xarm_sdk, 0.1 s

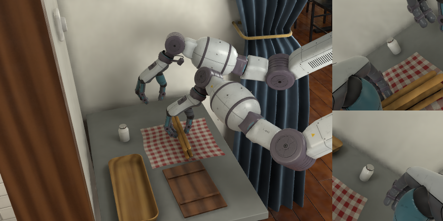R 922 -329 968, 0 0 -100, 96 27 0, 39, tips 22 28 153, 30 88 155, 6 88 154. L 804 -169 907, 2 0 -100, -96 -27 -2, 27, tips 21 -33 153, 30 -80 154, 5 -81 155. Base. Camera 653 1311 1912, 11 -85 -52, -99 -8 -9
right.set_servo_cartesian([921.6, -328.8, 968.0, -180.0, 0.0, 105.9])
right.set_gripper_position(281)
right.move_thumb(21.5, 28.4, 153.2)
right.move_index(29.7, 88.0, 154.7)
right.move_middle(5.9, 88.2, 154.3)
left.set_servo_cartesian([803.9, -169.2, 906.5, -178.8, -0.1, -74.3])
left.set_gripper_position(191)
left.move_thumb(20.5, -33.3, 153.3)
left.move_index(29.6, -80.3, 154.3)
left.move_middle(5.5, -80.5, 154.6)
base.move(0.0, 0.0, 0.0)

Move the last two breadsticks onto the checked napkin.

right.set_servo_cartesian([921.4, -329.0, 967.8, -180.0, 0.0, 105.9])
right.move_thumb(21.6, 29.1, 152.8)
right.move_index(29.7, 87.8, 154.3)
right.move_middle(5.9, 88.5, 154.4)
left.set_servo_cartesian([804.4, -169.3, 903.6, -178.8, -0.1, -74.3])
left.set_gripper_position(84)
left.move_thumb(21.3, -42.4, 151.8)
left.move_index(29.2, -74.8, 153.5)
left.move_middle(5.8, -76.5, 153.0)
